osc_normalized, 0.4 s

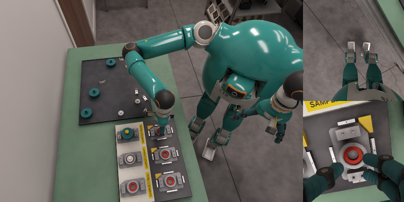R 422 -234 82, 0 -1 -100, -88 -48 0, 24, tips 0 -21 146, 12 20 147, -12 20 146. L 363 85 307, 0 0 -100, 0 -100 0, 126, tips 0 75 145, 12 -74 147, -12 -74 147. Base. Camera 779 -90 916, -47 -26 -85, -49 87 1

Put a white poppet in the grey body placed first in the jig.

[-0.072, -0.070, 0.042, 0.000, -0.001, 0.020, 0.51, 0.000, -0.028, 0.004, 0.000, 0.025, 0.003, 0.000, 0.024, 0.000, 0.000, 0.000, 0.000, 0.000, 0.000, 0.000, -1.00, 0.000, 0.000, 0.000, 0.000, 0.000, 0.000, 0.000, 0.000, 0.000, 0.000, 0.000, 0.000]
